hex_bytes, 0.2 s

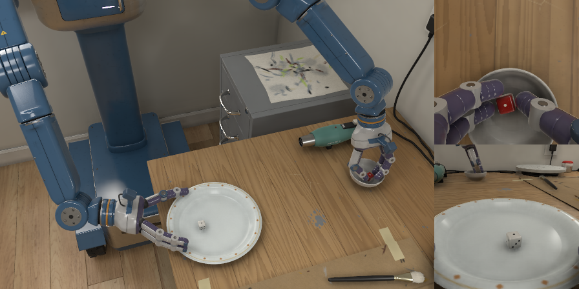R -82 791 512, 99 15 2, 4 -8 -100, 126, tips 0 -75 146, 12 74 147, -12 74 147. L 376 790 635, 19 95 -26, -96 11 -26, 14, tips 0 17 145, 12 -11 145, -12 -18 147. Camera 823, 0 73 68, 100 0 0

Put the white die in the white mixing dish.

80080080080080080000080080080080080080080080080081E7F37A2800800800DD580080C8088007ED803800800800
